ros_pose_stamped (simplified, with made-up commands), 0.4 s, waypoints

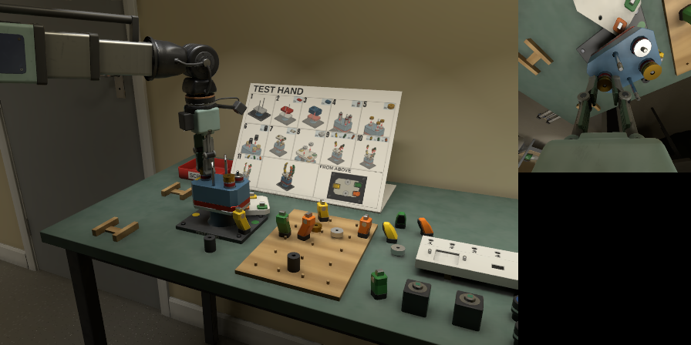R 571 -303 136, 0 0 -100, -48 -88 0, 23. Base. Camera -176 -850 456, 82 45 -35, 47 -88 -2
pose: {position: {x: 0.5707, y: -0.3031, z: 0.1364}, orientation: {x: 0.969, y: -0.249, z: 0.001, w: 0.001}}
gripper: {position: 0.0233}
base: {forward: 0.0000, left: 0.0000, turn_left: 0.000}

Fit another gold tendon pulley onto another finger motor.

pose: {position: {x: 0.5707, y: -0.3031, z: 0.1364}, orientation: {x: 0.969, y: -0.249, z: 0.001, w: 0.000}}
gripper: {position: 0.0386}
base: {forward: 0.0001, left: 0.0000, turn_left: 0.001}
